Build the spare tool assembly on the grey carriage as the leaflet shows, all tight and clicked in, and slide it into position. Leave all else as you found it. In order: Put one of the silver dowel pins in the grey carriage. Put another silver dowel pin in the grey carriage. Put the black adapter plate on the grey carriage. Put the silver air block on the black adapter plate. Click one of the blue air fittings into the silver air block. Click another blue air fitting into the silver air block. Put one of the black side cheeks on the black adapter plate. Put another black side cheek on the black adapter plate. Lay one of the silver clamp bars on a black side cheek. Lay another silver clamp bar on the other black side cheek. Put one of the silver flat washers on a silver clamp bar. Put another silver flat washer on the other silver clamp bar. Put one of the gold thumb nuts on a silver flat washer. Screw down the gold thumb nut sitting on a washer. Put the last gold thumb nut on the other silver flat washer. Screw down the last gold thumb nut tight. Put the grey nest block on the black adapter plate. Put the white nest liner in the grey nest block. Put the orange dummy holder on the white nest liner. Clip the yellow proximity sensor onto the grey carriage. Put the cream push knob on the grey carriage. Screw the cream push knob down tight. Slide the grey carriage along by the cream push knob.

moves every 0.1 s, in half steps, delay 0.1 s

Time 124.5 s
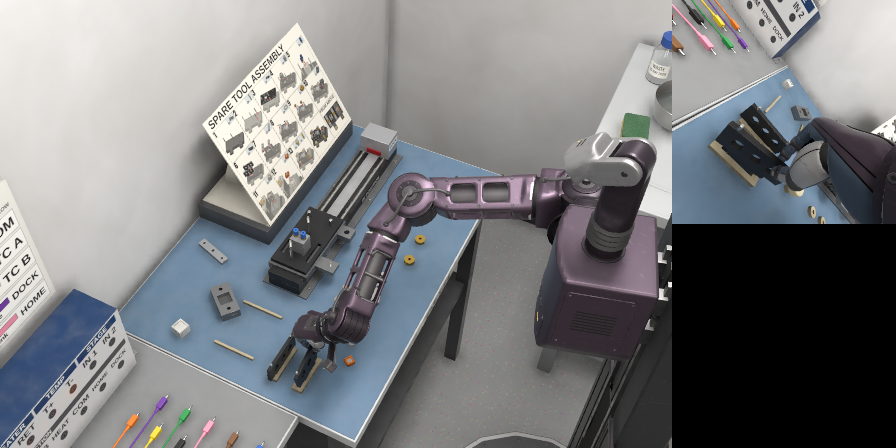C549 R483868483509598516411500546000t513532604i514546606m505537555r492534549l482533544e534792515

hold
hold
R504482515500500503500
R505466536t503519492m500501499r499501499l500501499
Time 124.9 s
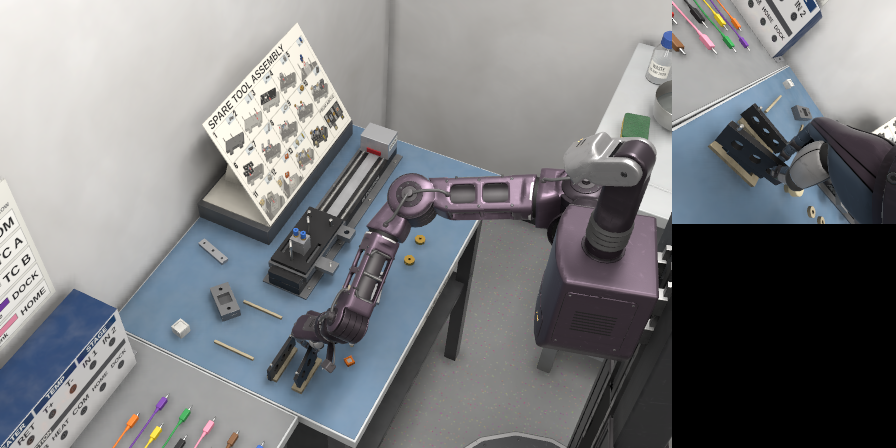C549 R483867484509598516411500546000t513532604i514546606m505537553r492534548l482534544e534791516

R504462566501502504500
R505468591502502503500e516456568
R506474605502502503500e520446567
R507472610502502503500e526454573
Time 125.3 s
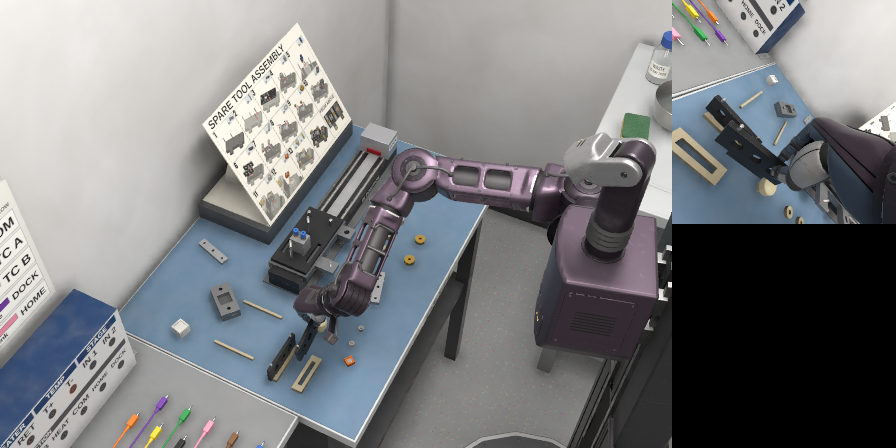C549 R483860501506598517412498547000t513532604i514546606m505538553r491535547l482535543e537783529

R507474610502504503500e534466577
R508476611e544484579
R505472611502504503500
R507476610
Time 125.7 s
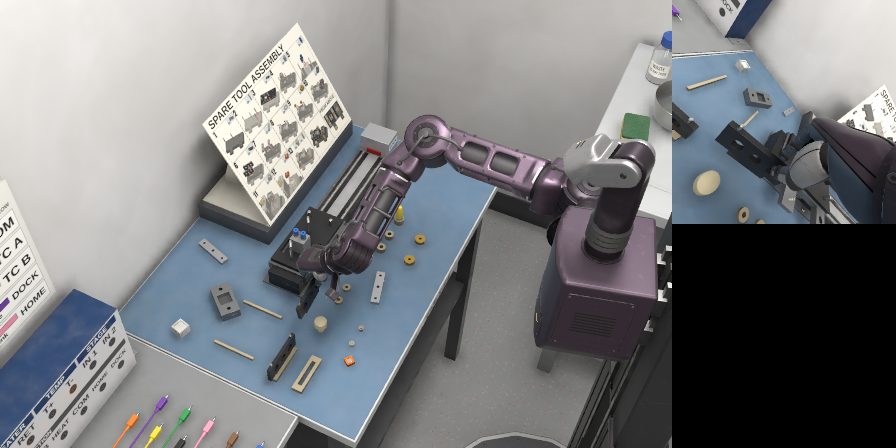C549 R484855523505598518413495549000t513532604i514546606m505538553r491535547l482535543e545778545

R506476605502502503500
R506476598502502503500
R505480584502502503500
R504488572502502503500
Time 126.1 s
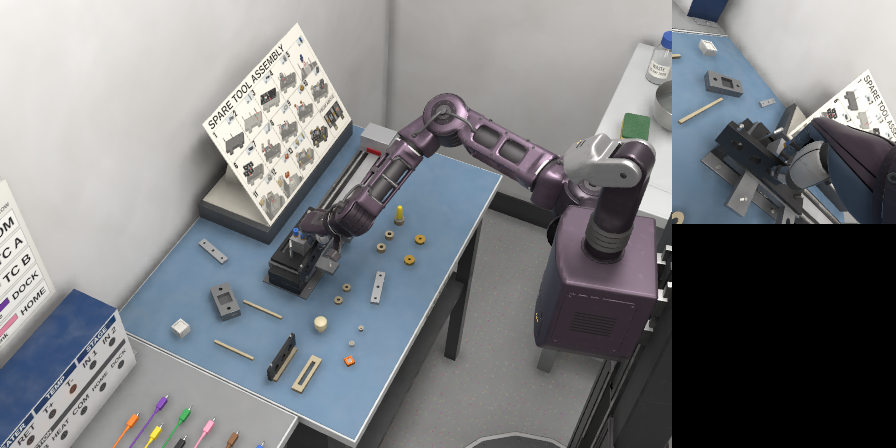C549 R485851544503598519414493550000t513532604i514546606m505538553r491535547l482535543e554776555

R505502554502502503500
R505514536
R502512516
R501504504
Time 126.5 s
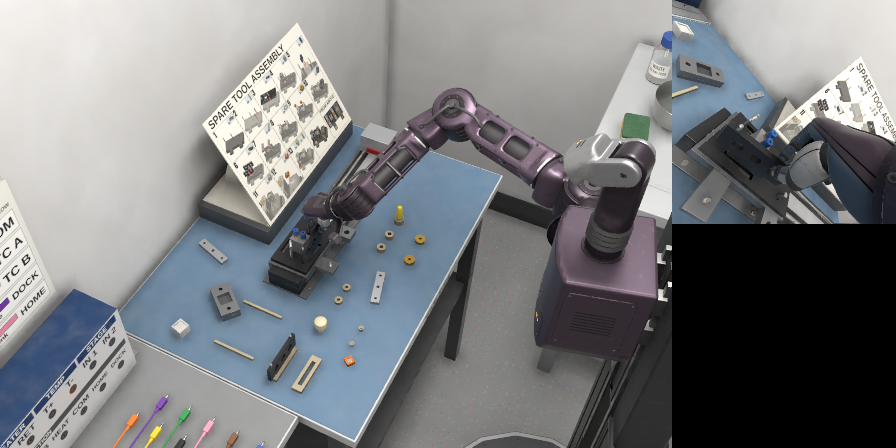C549 R486853552502598520414492551000t513532604i514546606m505538553r491535547l482535543e558778558

hold
hold
hold
hold
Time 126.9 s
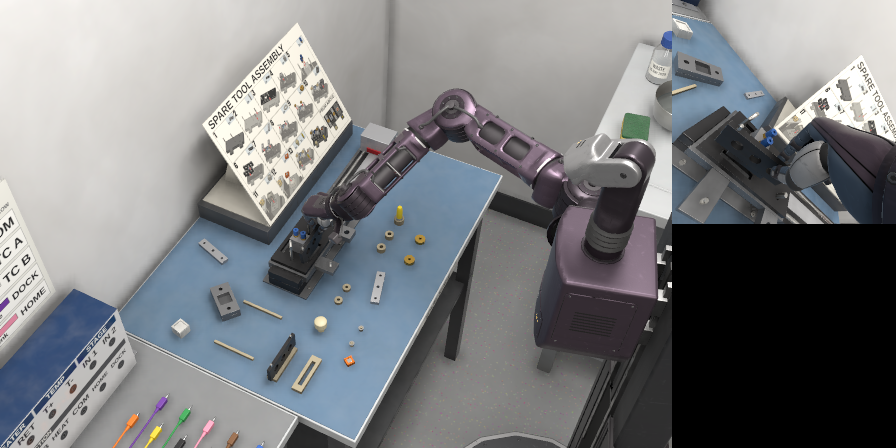C549 R486853552502598520414491551000t513532604i514546606m505538553r491535547l482535543e558778558

hold
R502500496
R503506498t504519492r500501500
R503510498501502502500
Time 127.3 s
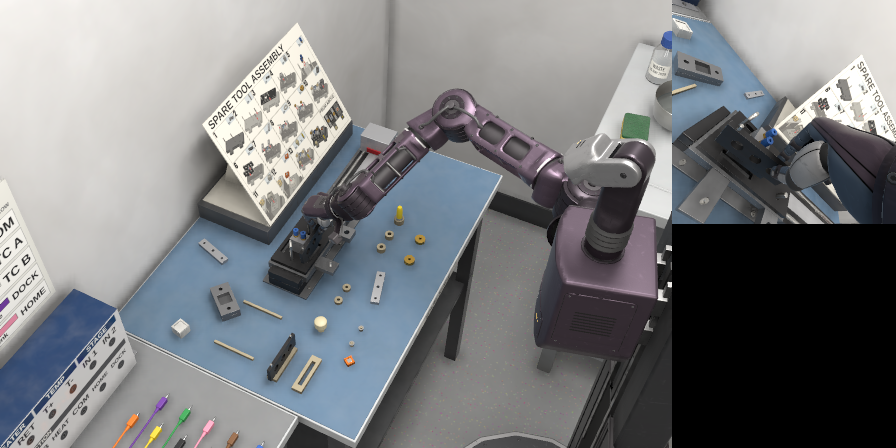C549 R486854552502598520414491551000t513532604i514546606m505538553r491535547l482535543e558778558

R502510499
R502508499
R502508499
R499508498
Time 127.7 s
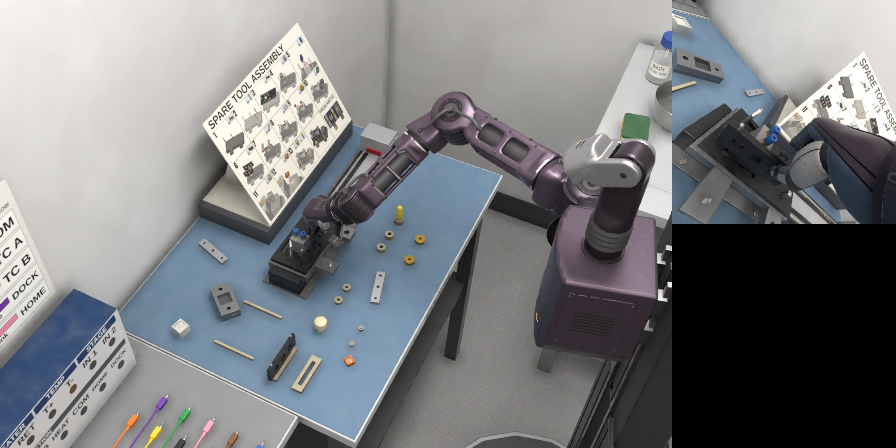C549 R486856553502598521415491552000t513532604i514546606m505538553r491536547l482535543e557780558

R500506497
R504502495
R506500495
R503500498
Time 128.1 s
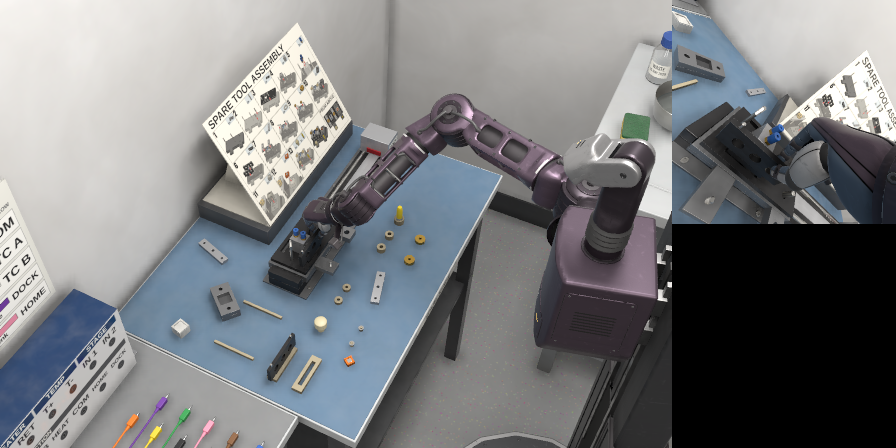C549 R486857553502598520415491552000t513532604i514546606m505538553r491536547l482535543e557780558

R500500497
R497500492
R497502492
R500504497
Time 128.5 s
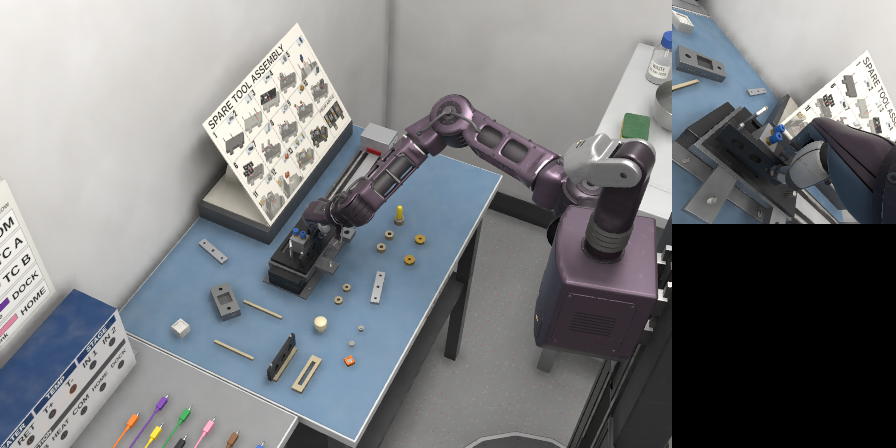C549 R485858552502598521415491552000t513532604i514546606m505538553r491536547l482535543e556781557

R504506502
R504506502
R504506502
R504506502e505512504
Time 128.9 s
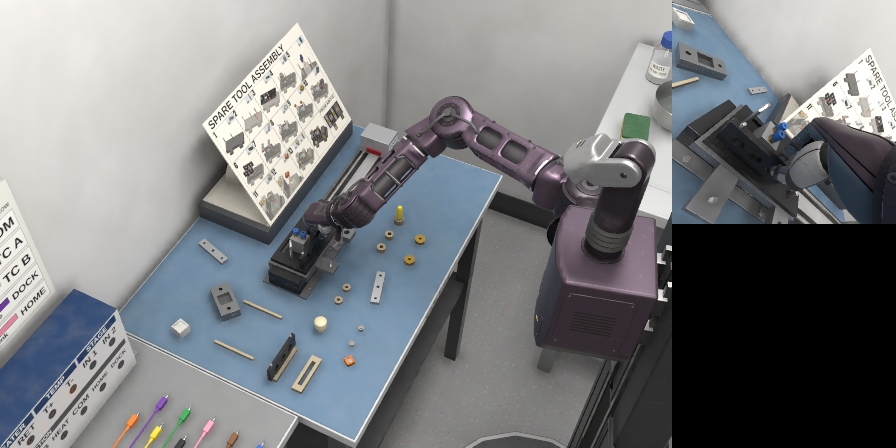C549 R486859553502598520415491552000t513532604i514546606m505538553r491536547l482535543e557782558

R504506502e510518507
Re505512504
hold
hold
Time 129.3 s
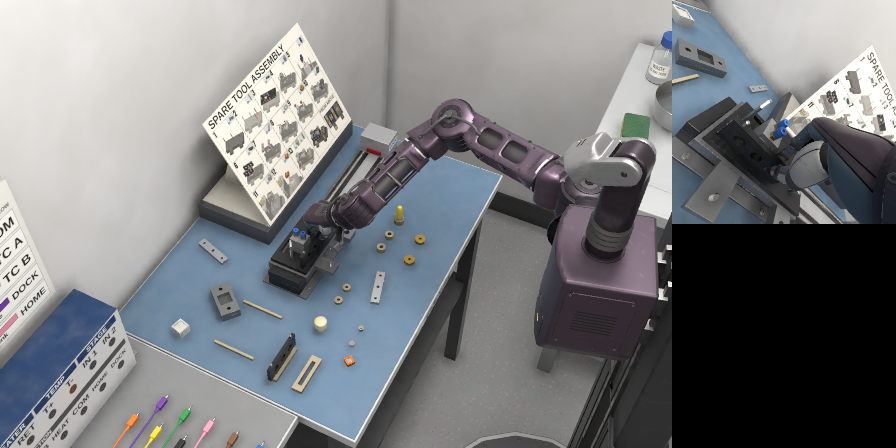C549 R486860553502598520415491552000t513532604i514546606m505538553r491536547l482535543e558784558

hold
Rt503516494i503482492
Rt501506498i501493498
Rt500499500i500501500
Rt500497500i500503500
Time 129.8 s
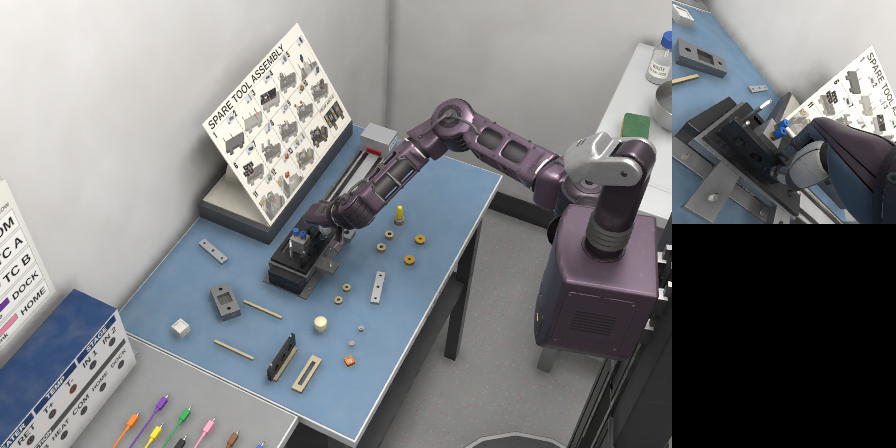C549 R486860553502598520415491552000t513531604i514547606m505538553r491536547l482535543e558784558

Rt500495500i499504500
Rt500492500i499508499m500500503r500499503l500498502
Rt500495500m500499505l500499504
Rt500498500i500504499m500499507r500498504
